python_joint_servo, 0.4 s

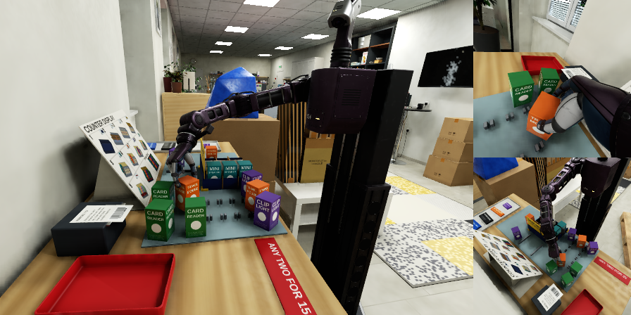R joints 75 4 -86 51 98 -43 6, 592 139 110, -25 32 -91, 77 63 0, 31, tips 13 9 105, 13 68 105, 5 37 56, -8 34 51, -17 33 46. Torso joints 754. Base. Camera 583 772 386, -21 -93 -30, -98 21 4
arm.servo_j([1.314, 0.074, -1.509, 0.887, 1.704, -0.750, 0.101])
arm.gripper.move(0.031)
arm.move_thumb(0.013, 0.009, 0.105)
arm.move_index(0.013, 0.068, 0.105)
arm.move_middle(0.005, 0.037, 0.056)
arm.move_ring(-0.008, 0.034, 0.051)
arm.move_little(-0.017, 0.033, 0.046)
torso.move(0.754)
base.move(0.000, 0.000, 0.000)

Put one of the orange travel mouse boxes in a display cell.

arm.servo_j([1.500, 0.325, -1.685, 1.467, 1.411, -0.684, 0.788])
arm.gripper.move(0.016)
arm.move_thumb(0.014, 0.025, 0.103)
arm.move_index(0.014, 0.052, 0.104)
arm.move_middle(0.005, 0.037, 0.053)
arm.move_ring(-0.008, 0.034, 0.049)
arm.move_little(-0.017, 0.033, 0.044)
torso.move(0.757)
